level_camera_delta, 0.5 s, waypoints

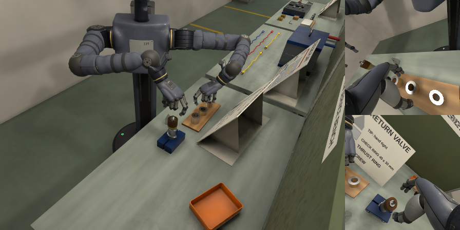R 37 626 748, 0 100 0, 86 0 -51, 66, tips 15 6 124, 24 87 126, 6 87 125, -10 40 66, -22 39 60. L 206 744 956, 0 100 0, 98 0 19, 75, tips 15 -2 124, 24 -92 125, 6 -91 126, -10 -40 66, -22 -39 60. Base. Camera 838, 3 66 75, 100 -5 0

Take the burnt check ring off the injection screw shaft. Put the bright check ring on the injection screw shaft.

R500526500500500500492t500504500i500496500m501496500r500500500l500500500 L500509500500500500490t500495500i500506500m500505500r500500500l500500500 B500500500
